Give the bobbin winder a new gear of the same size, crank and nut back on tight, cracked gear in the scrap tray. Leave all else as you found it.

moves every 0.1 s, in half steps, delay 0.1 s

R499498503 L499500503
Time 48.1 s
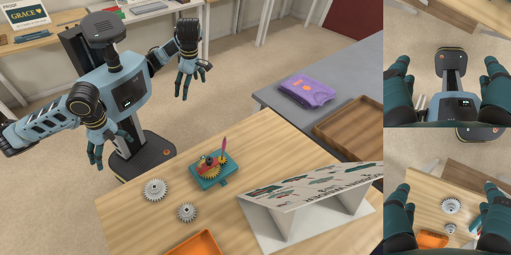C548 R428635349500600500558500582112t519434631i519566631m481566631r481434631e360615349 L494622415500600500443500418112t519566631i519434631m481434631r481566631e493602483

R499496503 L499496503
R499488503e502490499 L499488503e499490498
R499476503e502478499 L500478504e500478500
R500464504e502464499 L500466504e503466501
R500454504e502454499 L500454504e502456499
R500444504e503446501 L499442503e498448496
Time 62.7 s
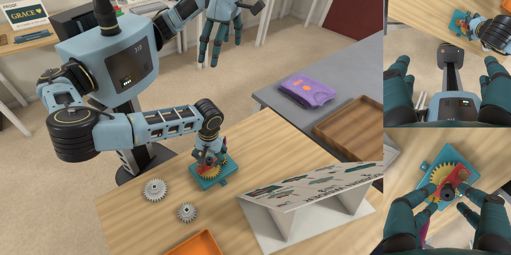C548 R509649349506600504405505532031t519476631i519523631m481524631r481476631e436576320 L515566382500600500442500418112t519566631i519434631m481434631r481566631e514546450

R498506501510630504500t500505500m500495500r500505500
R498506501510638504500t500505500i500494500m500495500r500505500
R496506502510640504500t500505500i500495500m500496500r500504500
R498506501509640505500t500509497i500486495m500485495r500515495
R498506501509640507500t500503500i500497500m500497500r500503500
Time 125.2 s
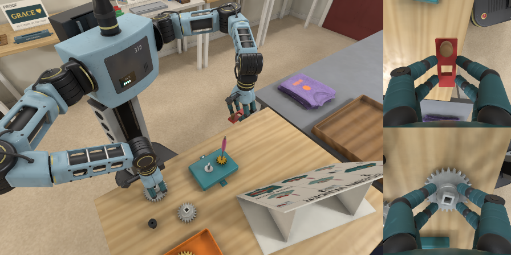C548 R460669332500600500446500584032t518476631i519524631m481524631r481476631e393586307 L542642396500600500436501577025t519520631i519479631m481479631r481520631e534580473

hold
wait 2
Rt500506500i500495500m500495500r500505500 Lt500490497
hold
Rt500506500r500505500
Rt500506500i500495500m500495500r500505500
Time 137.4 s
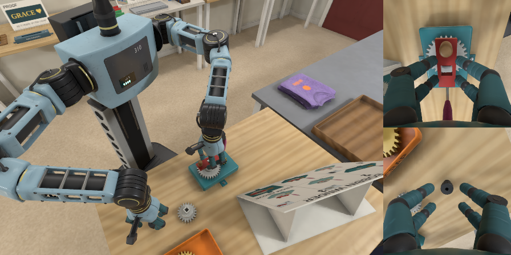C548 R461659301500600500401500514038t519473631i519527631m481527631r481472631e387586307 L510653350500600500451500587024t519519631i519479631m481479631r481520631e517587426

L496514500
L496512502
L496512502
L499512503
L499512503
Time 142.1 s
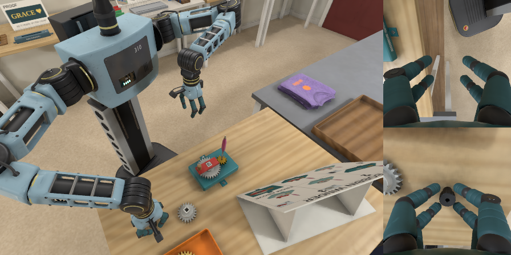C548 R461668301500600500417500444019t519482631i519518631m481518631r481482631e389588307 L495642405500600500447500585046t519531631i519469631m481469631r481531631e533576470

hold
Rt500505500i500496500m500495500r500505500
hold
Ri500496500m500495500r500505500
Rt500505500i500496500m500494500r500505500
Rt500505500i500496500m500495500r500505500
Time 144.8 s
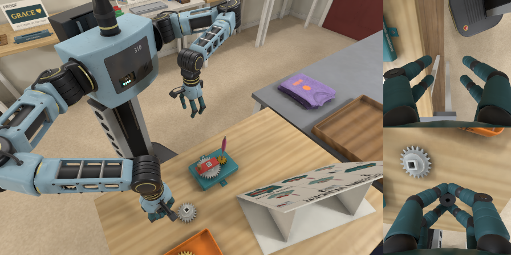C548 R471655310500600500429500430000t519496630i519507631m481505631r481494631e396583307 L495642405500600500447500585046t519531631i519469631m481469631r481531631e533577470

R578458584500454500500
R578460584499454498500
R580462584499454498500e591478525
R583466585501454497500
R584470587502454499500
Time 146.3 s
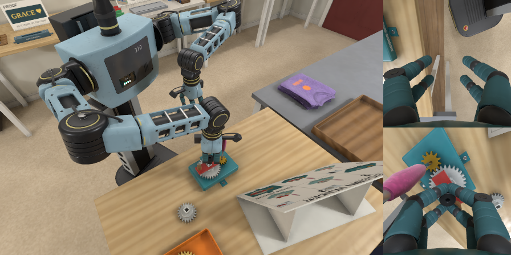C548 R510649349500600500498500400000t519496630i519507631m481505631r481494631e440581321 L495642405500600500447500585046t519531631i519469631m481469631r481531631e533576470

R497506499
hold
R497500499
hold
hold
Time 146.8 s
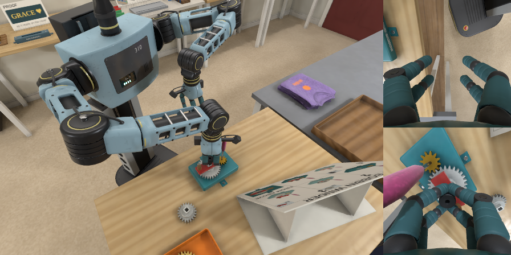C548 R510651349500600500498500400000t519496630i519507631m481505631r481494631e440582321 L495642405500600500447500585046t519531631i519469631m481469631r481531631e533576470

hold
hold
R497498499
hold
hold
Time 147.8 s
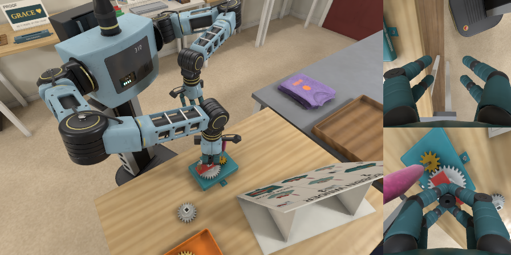C548 R510650349500600500498500400000t519496630i519507631m481505631r481494631e439581321 L495642405500600500447500585046t519531631i519469631m481469631r481531631e533576470

hold
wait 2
R498504501
R496508502
R496510502
R496510502
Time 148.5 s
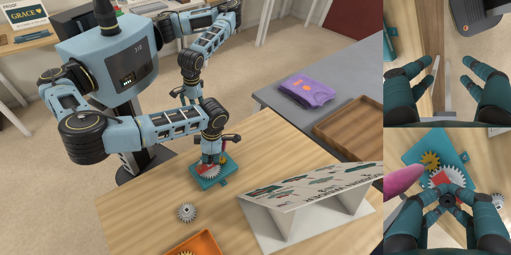C548 R509650349500600500498500400000t519496630i519507631m481505631r481494631e439581321 L495642405500600500447500585046t519531631i519469631m481469631r481531631e533576470

R498508501
R499508503
hold
R498502501
Rt500506497i500490495m500488494r500512495
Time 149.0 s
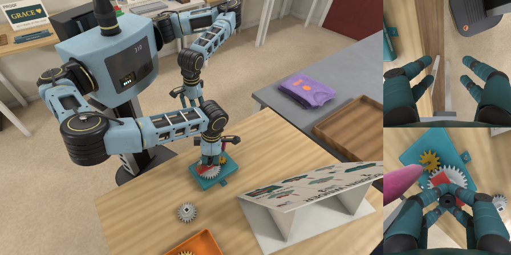C548 R509652349500600500498500400000t519496630i519507631m481505631r481494631e439582321 L495642405500600500447500585046t519531631i519469631m481469631r481531631e533576470

Rt500505498i500492496m500490495r500510496
hold
R498500501500508500500
R498500501500550500500e501494502
R500500500501598497500
R499498498501630497500t500506497i500491496m500489495
R497498499503642497500t500507497i500490496m500487494r500512495
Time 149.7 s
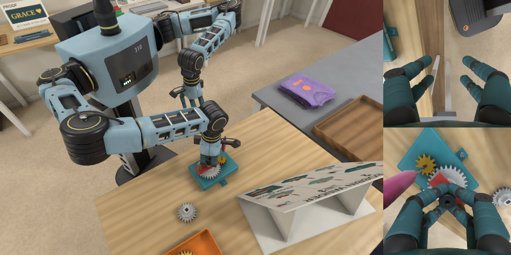C548 R509652349500600500472500404000t519496631i519507630m481506632r481494631e439581321 L495642405500600500447500585046t519531631i519469631m481469631r481531631e533576470

R498498501504646498500t500508496i500488495m500486493r500513493e498490501
R498500501504646498500m500485493
R498498501504646500500
R498498501504646500500
R498498501504646500500e502488504
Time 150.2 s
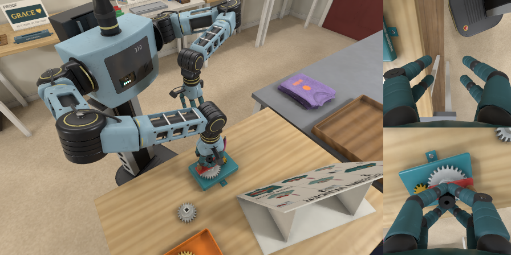C548 R509652349502600501402502480000t519496630i519507630m481506632r481495631e439579321 L495642405500600500447500585046t519531631i519469631m481469631r481531631e533577470

R498498501504646500500
R498498501506646500500
R500498500507646501500
R498500501507646501500
R498500501507646501500e502484506
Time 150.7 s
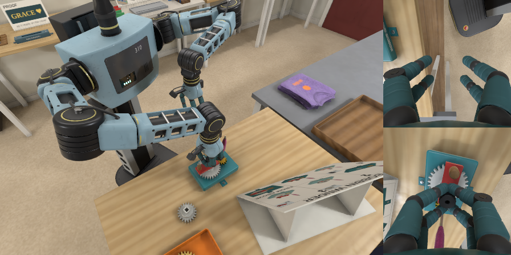C548 R509652349504600502439501579000t519496630i519507630m481506632r481495631e438577321 L495642405500600500447500585046t519531631i519469631m481469631r481531631e533577470

R498498501507646501500
R498498501509646501500
R498498501510646502500
R497498499510638502500
R498498501507598501500
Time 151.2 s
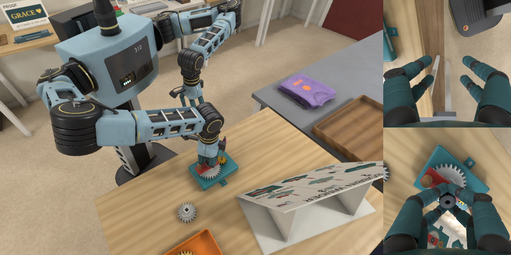C548 R509652349505600503543495590000t519496630i519507630m481506632r481495631e438573322 L495642405500600500447500585046t519531631i519469631m481469631r481531631e533577470

hold
hold
Rt499506498i500492497m500489495r500509496
hold
R500498500500492500500
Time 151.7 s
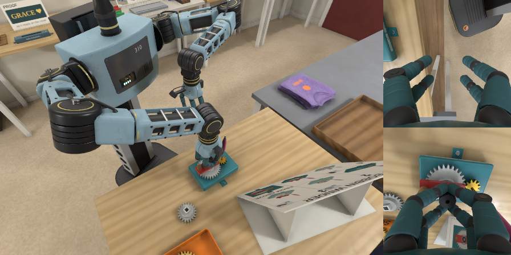C548 R509652349506600504577493563000t519495631i519507631m481506632r481495631e438572322 L495642405500600500447500585046t519531631i519469631m481469631r481531631e533577470

R500492500497452497500t500502498i500496497m500493496r500505497
R497486499496404495500t500496499i500502499m500502498r500497499
R497484499492370492500t500491500i500506500m500507499r500492500e492506492
R498488501491358493500i500506501m500508500e495510493
R498494501491354493500t500494501i500505501e498510496
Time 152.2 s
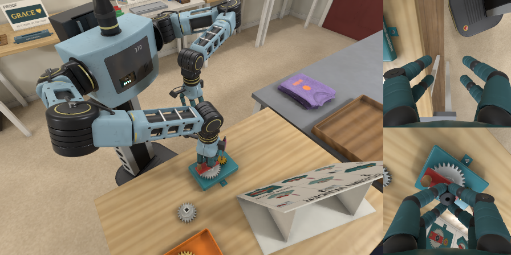C548 R509650349507600504531494595005t519490631i519510630m481509630r481490631e437573321 L495642405500600500447500585046t519531631i519469631m481469631r481531631e533576470

R498498501489354494500
R496500502489354494500
R496500502489354494500
R499498503489354494500
R498498501489354494500
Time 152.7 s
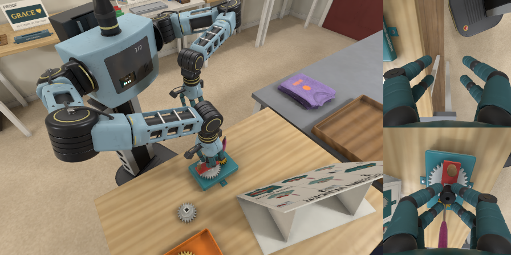C548 R509650349507600504428502570012t519486631i519514631m481514631r481486631e436576319 L495642405500600500447500585046t519531631i519469631m481469631r481531631e533577470

R498498501491354493500
R498500501491354493500e498512496
R498500501491356493500
R498500501489356494500
R498500501489354494500
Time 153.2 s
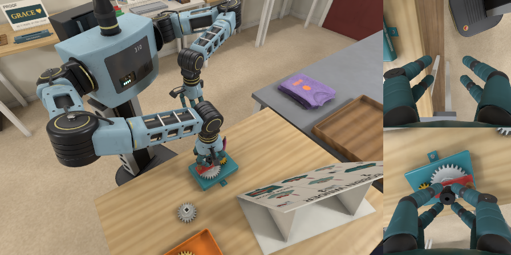C548 R509650349507600505406508467012t519486631i519514631m481514631r481486631e436579319 L495642405500600500447500585046t519531631i519469631m481469631r481531631e533576470

R498502501489354494500
R498504501490354496500e505508502
R499504503490362496500
R499502503492404497500
R498500501497450499500
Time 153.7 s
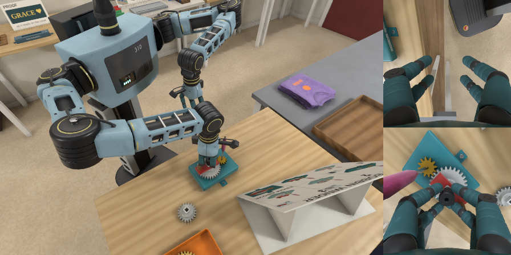C548 R509651349506600504485504401012t519486631i519514631m481514631r481486631e436581319 L495642405500600500447500585046t519531631i519469631m481469631r481531631e533576470

R498500501
R498500501500498500500
hold
hold
Rt500506500i500495500m500495500r500505500
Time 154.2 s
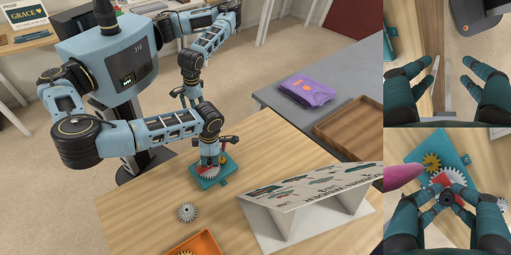C548 R509651349506600504498504400012t519486631i519514631m481514631r481486631e436581319 L495642405500600500447500585046t519531631i519469631m481469631r481531631e533576470

hold
Rt500506500i500495500m500495500r500505500
Rt500506500i500495500m500495500r500505500
R498498501500508500500i500495500m500495500r500506500
R498498501503550501500t500501499i500499499m500499499r500502499
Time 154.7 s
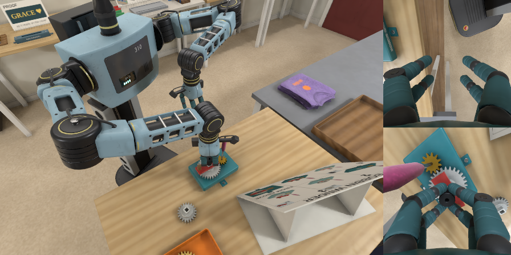C548 R509651349506600504498504400000t519494632i519508631m481508631r481492631e436581319 L495642405500600500447500585046t519531631i519469631m481469631r481531631e533576470

R498500501505598502500t500504498i500493497m500494497r500507497
R498500501508632503500t500508496i500489495m500489495r500511495e501494502
R498498501509644505500t500510495i500486493m500485493r500513493
R498498501509646505500t500510495i500485493m500485493r500514493
R500498500509646505500t500510495i500484492m500485492r500514492e504488505
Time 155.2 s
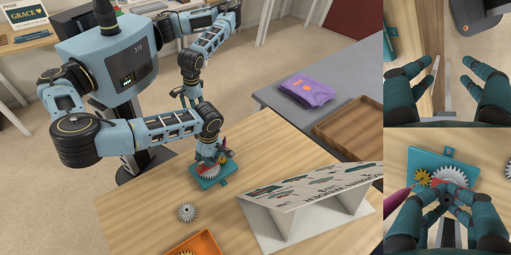C548 R509651349506600504427507432000t519495631i519506631m481506631r481495630e436580319 L495642405500600500447500585046t519531631i519469631m481469631r481531631e533576470

R498498501509646505500
R500498500509648505500i500485492
R498498501509648505500
R498498501509648505500e505486507
R498498501509646505500
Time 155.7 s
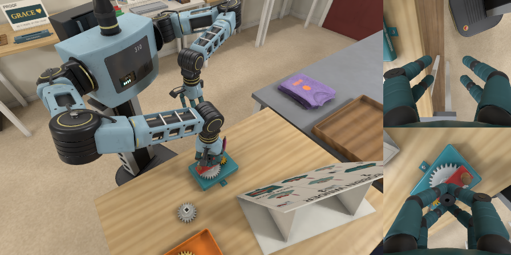C548 R509651349506600503407504537000t519495630i519506630m481506630r481496630e437578319 L495642405500600500447500585046t519531631i519469631m481469631r481531631e533576470

R498500501509646505500
R498498501509648505500
R498498501509648505500r500511494
R498498501509648505500
R498500501510646504500e503482507
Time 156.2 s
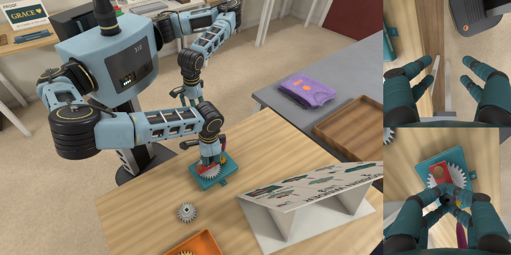C548 R509651349506600503492497600000t519496630i519504629m481505630r481498629e437575320 L495642405500600500447500585046t519531631i519469631m481469631r481531631e533576470

R498500501510646504500
R498500501509638505500
R498498501506598504500
hold
R498498501500516500500t499510495
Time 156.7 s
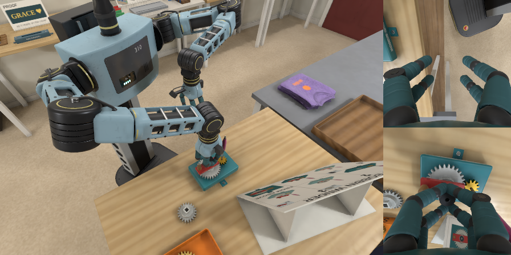C548 R509651349506600504577493563000t519495631i519504629m481506630r481497629e438571322 L495642405500600500447500585046t519531631i519469631m481469631r481531631e533576470

Rt499507497i500491496m500490496r500507497
Ri500491496
Rm500489495
R500500500500492500500
R498498501498450496500t500504498i500495498m500493497r500504498
R498496501496404495500t500497499i500503500m500501499r500496500
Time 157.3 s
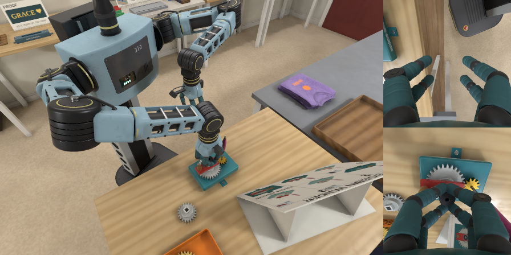C548 R509651349506600503578493562000t519494631i519505630m481507631r481496630e438571322 L495642405500600500447500585046t519531631i519469631m481469631r481531631e533576470

R497494499492370492500t500492500i500508501m500506500r500491501
R498494501491356493500i500508501m500507500r500492501
R498494501491352493500r500494501
R498498501489352494500
R498500501489354494500
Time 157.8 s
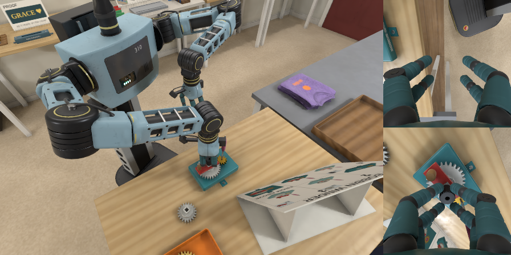C548 R509650349507600505500495600010t519487631i519513631m481513631r481488631e436574320 L495642405500600500447500585046t519531631i519469631m481469631r481531631e533576470

R498500501489354494500e499508498
R496498502489354494500
R496498502491352493500
R499498503491352493500
R498500501491354493500
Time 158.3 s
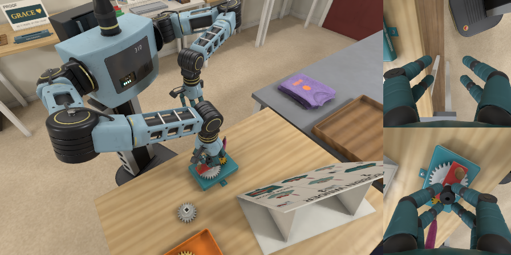C548 R509650349507600504410504544012t519486631i519514631m481514631r481487631e436577319 L495642405500600500447500585046t519531631i519469631m481469631r481531631e533576470

R498500501489354494500
R498500501489354494500
R498500501489352494500e503504501
R498502501489352494500
R498504501489354494500
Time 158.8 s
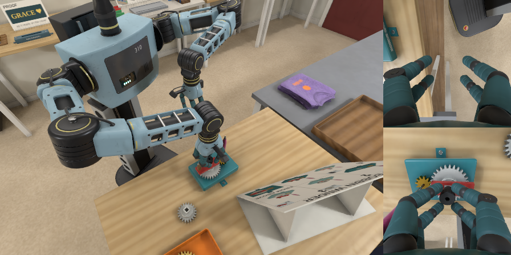C548 R509650349506600504422508438012t519486631i519514631m481514631r481486631e436580319 L495642405500600500447500585046t519531631i519469631m481469631r481531631e533576470

R499504503490362496500
R498504501493404499500
R498502501497450499500
R498500501
hold
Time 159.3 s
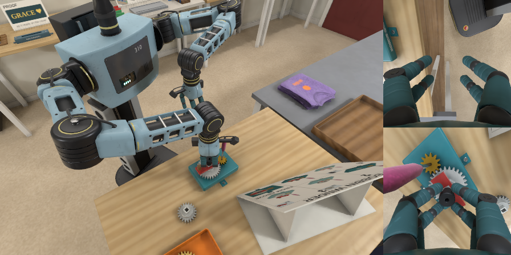C548 R509651349506600503497504400012t519486631i519514631m481514631r481486631e436581319 L495642405500600500447500585046t519531631i519469631m481469631r481531631e533576470

hold
Rt500505500i500494500m500495500r500505500
hold
Rt500505500i500494500
Rt500505500i500494500m500495500r500505500
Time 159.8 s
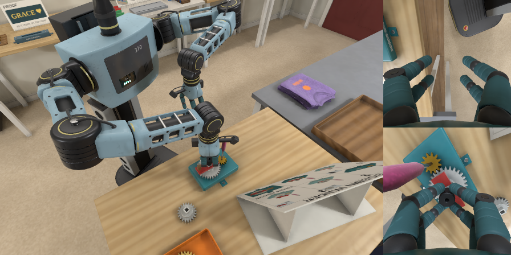C548 R509651349506600504498504400004t519490631i519510631m481511631r481490631e436582319 L495642405500600500447500585046t519531631i519469631m481469631r481531631e533576470

R498498501500508500500t500505500i500495500m500495500r500505500
R498498501503550501500m500495500r500505500
R498498501506596504500t500502499i500496498m500498499r500503499
R499500503509630505500t500506497i500490495m500492496r500508496
R499500503509644505500t500510495i500484492m500486493r500513493e504488505
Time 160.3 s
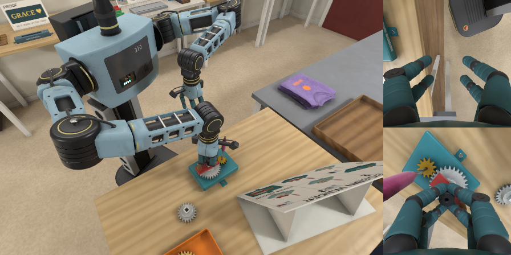C548 R509651349506600504463506407000t519493632i519506632m481508632r481494631e436581319 L495642405500600500447500585046t519531631i519469631m481469631r481531631e533576470

R499498503509648505500t500512494i500482490m500483491r500515491
R498498501509648505500i500483491m500484492r500515492
R498498501509648505500
R498498501509646505500
R498498501509646505500
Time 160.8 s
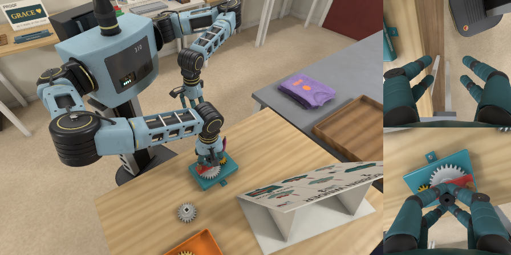C548 R509651349506600504400506493000t519495631i519505631m481507631r481496630e436579319 L495642405500600500447500585046t519531631i519469631m481469631r481531631e533576470

R498498501509646505500e505486507
R498498501509648505500
R498498501509648505500
R498498501509648505500
R498500501509646507500
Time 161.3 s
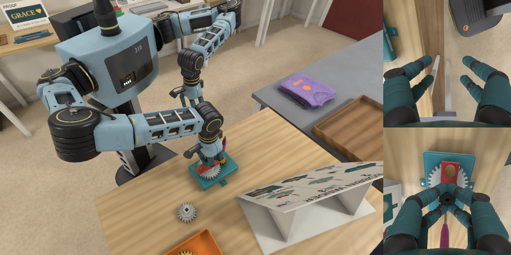C548 R509651349506600503450500587000t519495631i519505631m481507631r481496630e437576320 L495642405500600500447500585046t519531631i519469631m481469631r481531631e533577470

R499500503511646506500e508488508
R499500503510648504500
R498498501509648505500
R498498501509640505500
R498498501506598504500
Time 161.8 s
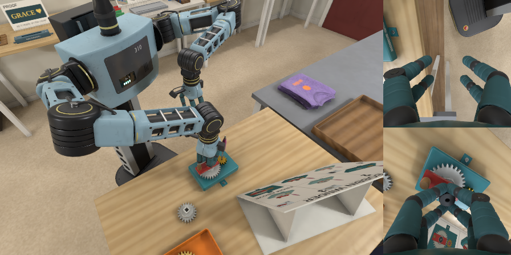C548 R509651349506600504556494583000t519495631i519505631m481507631r481496630e437573321 L495642405500600500447500585046t519531631i519469631m481469631r481531631e533576470

R498498501503550501500
hold
Rt499507497i500488494m500489495r500509495
hold
R498498501500492500500r500509496
R498496501497450497500t500504498i500493496m500493497r500505497
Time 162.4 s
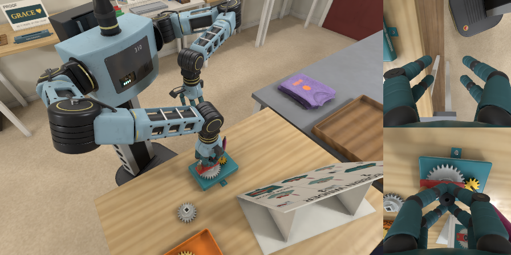C548 R509651349506600504579493561000t519494631i519505631m481507631r481495630e437572322 L495642405500600500447500585046t519531631i519469631m481469631r481531631e533576470

R498494501496402495500t500497499i500502498m500501499r500497499
R498494501492368492500t500492500i500508499m500507500r500492500
R498494501492356492500i500508500r500492501e495510493
R498496501491354493500i500506501m500506501
R498498501489354494500
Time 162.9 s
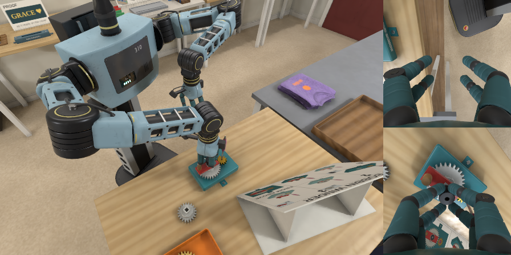C548 R509650349507600504522494597007t519488631i519511630m481511631r481489630e436574320 L495642405500600500447500585046t519531631i519469631m481469631r481531631e533576470

R498498501489354494500
R498498501489352494500
R496500502489352494500
R498500501491354493500
R498500501491354493500
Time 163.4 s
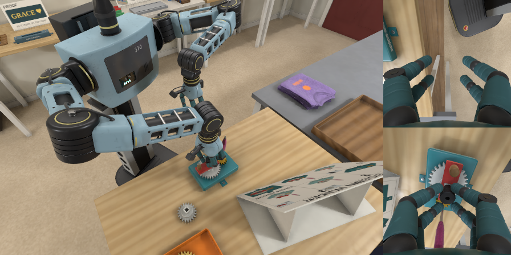C548 R509650349507600504422503563011t519486631i519514631m481514631r481486631e436577319 L495642405500600500447500585046t519531631i519469631m481469631r481531631e533576470

R498498501491354493500e500504500
R498498501488352492500
R498498501488352492500
R498500501489354494500
R498502501490354496500
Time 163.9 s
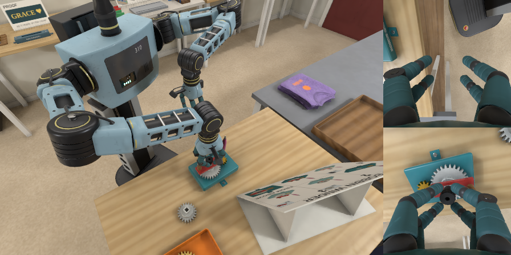C548 R509650349507600504410508457011t519486631i519514631m481514631r481486631e436579319 L495642405500600500447500585046t519531631i519469631m481469631r481531631e533577470

R499504503490354496500
R499504503490360496500
R499504503492402497500
R498502501
R498500501500486500500
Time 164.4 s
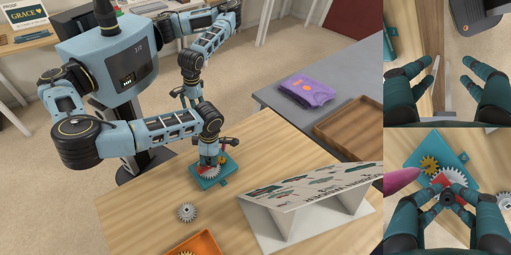C548 R509651349506600503492504400011t519486631i519514631m481514631r481486631e436582319 L495642405500600500447500585046t519531631i519469631m481469631r481531631e533577470

hold
hold
Rt500504500i500495500m500495500r500505500
hold
Rt500504500i500495500m500494500r500505500
